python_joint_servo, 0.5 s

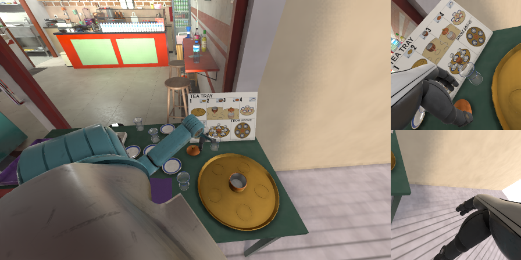R joints 4 31 -3 137 23 -95 24, 383 -277 210, 0 0 -100, 100 0 0, 96, tips 15 -12 123, 21 106 124, 4 106 125. L joints 2 27 10 110 10 -80 31, 426 437 128, 0 -1 -100, -84 -54 0, 63, tips 15 -8 125, 21 -86 126, 4 -86 125. Torso joints 429. Base. Head 52 42. Camera 85 66 672, 46 59 -67, 79 -62 0
right.servo_j([0.062, 0.549, -0.048, 2.392, 0.404, -1.656, 0.424])
right.gripper.move(0.096)
right.move_thumb(0.015, -0.012, 0.123)
right.move_index(0.021, 0.106, 0.124)
right.move_middle(0.004, 0.106, 0.125)
left.servo_j([0.033, 0.478, 0.181, 1.926, 0.176, -1.400, 0.549])
left.gripper.move(0.063)
left.move_thumb(0.015, -0.008, 0.125)
left.move_index(0.021, -0.086, 0.126)
left.move_middle(0.004, -0.086, 0.125)
torso.move(0.429)
base.move(0.000, 0.000, 0.000)
head.move(0.908, 0.733)

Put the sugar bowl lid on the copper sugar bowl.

left.servo_j([0.016, 0.500, 0.269, 1.689, 0.184, -1.206, 0.532])
left.gripper.move(0.050)
left.move_thumb(0.015, -0.014, 0.125)
left.move_index(0.021, -0.078, 0.126)
left.move_middle(0.004, -0.078, 0.125)
